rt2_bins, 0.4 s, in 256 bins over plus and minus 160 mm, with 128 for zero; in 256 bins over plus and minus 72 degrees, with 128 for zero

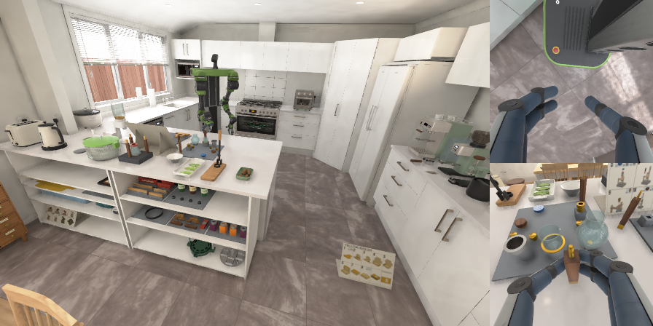R 543 -399 1021, 48 -65 -59, -79 -61 3, 13, tips 0 -14 144, 12 16 146, -12 16 146. L 36 219 762, 0 0 -100, -100 0 0, 40, tips 0 29 145, 12 -28 146, -12 -28 146. Base. Camera 2450 -1266 1675, -73 53 -44, 57 82 4

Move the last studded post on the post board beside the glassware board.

0 129 130 126 128 128 128 255 128 128 128 128 128 128 128 128 128 128 128 128 128 128 128 174 128 128 128 128 128 128 128 128 128 128 128 128
